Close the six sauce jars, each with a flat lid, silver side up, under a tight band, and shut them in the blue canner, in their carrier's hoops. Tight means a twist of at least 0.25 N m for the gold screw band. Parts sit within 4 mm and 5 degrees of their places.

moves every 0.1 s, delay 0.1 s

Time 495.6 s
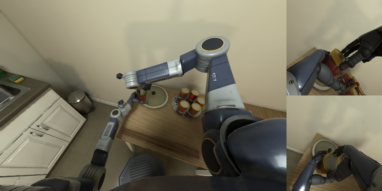C552 R499624358500600500548500588062t515509625i524588625m506585625r490543556l478541551e558543331 L503637360597507522522500403096t516512623i521394624m504394625r488393622l472395602e446632246

L475497493
R503498499501502500500 L465496490
R508499500501505500500 L455495487
R516500503500509500500 L450493483
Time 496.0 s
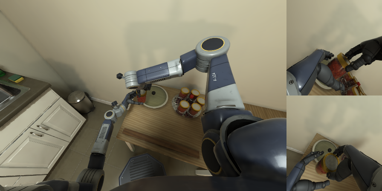C552 R500624359500600500550500587062t515509625i524588625m506585625r490543556l478542551e559544331 L490636357597507523523500403096t516512623i521394624m504394625r488393621l472395602e445633241

R526501506500515500500e509501499 L450490480500499500500
R537502508500522500500e513501498 L454488478
R547503509500528500500e518504497 L459487476
R554504510500532500500e523505495 L465487477500499500500
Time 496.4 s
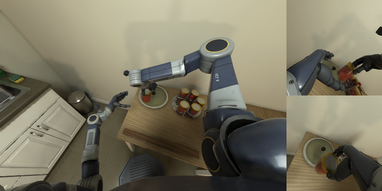C552 R511626361500600500567500574062t515509625i524588625m506585625r490543556l478541551e564544331 L471633349597507524524500403096t516512622i521394624m504394625r488393621l472395602e446633236

R557503511501534499500e524505494 L471488480
R559503512501534499500e522506494 L477490484
R560503513500534499500e523508493 L481492487501500500500
R559503513500534499500e521510493 L486495490
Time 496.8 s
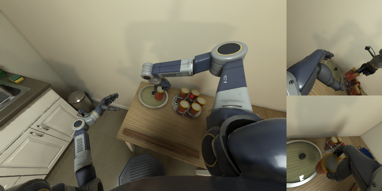C552 R535628367501600500595499532062t515509625i524588625m506585625r490543556l478541551e574546328 L457628341596507525526499403096t516512622i521394624m504394625r488393621l472395602e448633233

R557503512500533499500e517511494 L491496493
R552503510500531499500e511509496 L495497496
R545502508500527500500 L497499498
R537500507500522500500
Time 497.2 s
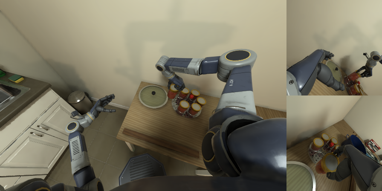C552 R561630372501600499598499482062t515509625i524588625m506585625r490543556l478541551e582551325 L453627338596507526526500403096t516512622i521394624m504394625r488393621l472395602e448633232

R529499506501517499500
R521499503501512499500
R512499501500508499500
R506498500500504500500
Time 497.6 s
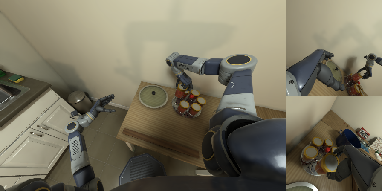C552 R575631375501600499589498455062t515509625i524588625m506585625r490543556l478541551e585555324 L452627338596507526526500403096t516512622i521394624m504394625r488393621l472395602e448633232

R502498500500502500500
R501498499
hold
hold
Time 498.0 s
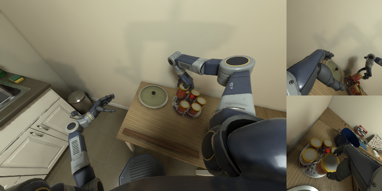C552 R577632376501600498587498451062t515509625i524588625m506585625r490543556l478542551e584556324 L452627338596507525526500403096t516512622i521394624m504394625r488393621l472395602e448633233

hold
hold
hold
R499496499
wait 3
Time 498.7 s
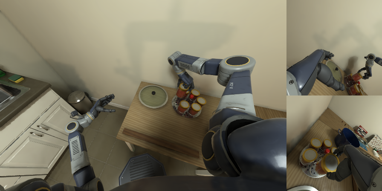C552 R577631376501600498587498451062t515509625i524588625m506585625r490543556l478541551e584555324 L452627338596507525526500403096t516512622i521394624m504394625r488393621l472395602e448633233

Rt501535493i497480499m502485497
hold
hold
hold
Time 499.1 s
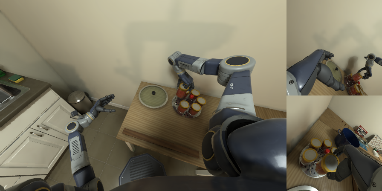C552 R577631376501600498587498451062t515509625i524588626m507585625r490543556l478541551e584555324 L452627338596507525526500403096t516512622i521394624m504394625r488393621l472395602e448633233

hold
hold
hold
hold
Rt503535492
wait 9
Rt504535493m500485497
hold
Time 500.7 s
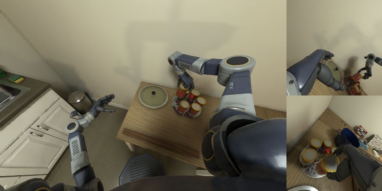C552 R577631376501600498587498451062t515510624i524588626m507585625r490543556l478541551e584555324 L452627338596507525526500403096t516512622i521394624m504394625r488393621l472395602e448633233

hold
hold
R498501497501500499500
R498505496502500499500e498499501
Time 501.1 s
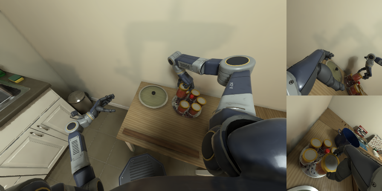C552 R577631376501600499587498451062t516509624i524588626m506585625r490543556l478541551e584556324 L452627338596507525526500403096t516512622i521394624m504394625r488393621l472395602e448633233

R498513495502500499500
R498520496502500498500
R499526497
R499528499
